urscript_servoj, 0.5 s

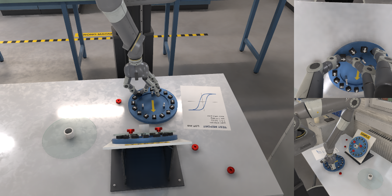R joints 27 75 9 137 20 -36 -105, 265 -33 781, -1 6 -100, 17 98 5, 12, tips 0 -18 175, 30 96 176, 0 17 178, -30 95 177. Torso joints 960. Base. Camera 1176 -184 1600, -71 15 -69, 20 98 1
servoj([0.4666, 1.3099, 0.1503, 2.3941, 0.3530, -0.6229, -1.8310])
rq_move(234)
set_thumb([0.000, -0.018, 0.175])
set_index([0.030, 0.096, 0.176])
set_middle([0.000, 0.017, 0.178])
set_ring([-0.030, 0.095, 0.177])
set_torso([0.960])
set_base([0.000, 0.000, 0.0000])

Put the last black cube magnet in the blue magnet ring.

servoj([0.4665, 1.3101, 0.1505, 2.3932, 0.3530, -0.6231, -1.8308])
rq_move(226)
set_thumb([0.000, -0.021, 0.176])
set_middle([0.000, 0.020, 0.178])
set_ring([-0.030, 0.096, 0.176])
set_base([0.000, 0.000, 0.0003])
